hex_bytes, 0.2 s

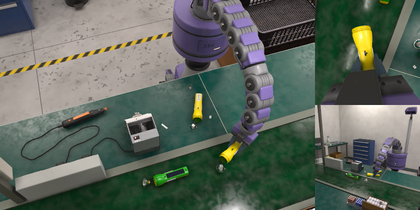R 328 1273 574, -22 95 -21, -70 0 71, 37. Base. Camera 1385, -1 85 53, 100 1 0

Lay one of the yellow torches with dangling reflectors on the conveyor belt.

7697649517CD80D885FF3800800800
